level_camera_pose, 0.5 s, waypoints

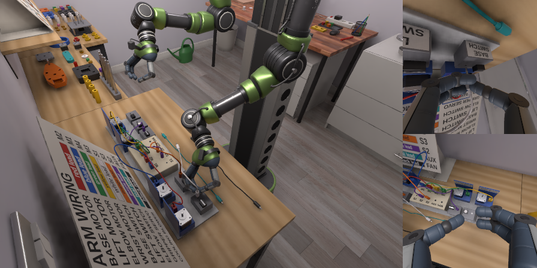R -238 471 769, -38 80 -47, -82 -6 56, 18, tips 0 -18 129, 12 17 131, -12 17 131. L 3 634 390, -20 59 -78, 88 -24 -40, 0, tips 0 8 128, 12 1 129, -12 -11 132. Base. Camera 1502, 1 70 72, 100 -2 0
R441618442462580453418494556018t500500500i500500500m500500500 L501659347480559422588476460000t500500500i500500500m500500500 B500500500

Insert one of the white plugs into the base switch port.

L501660347479559422589477459000t500494497i500502499m500510494
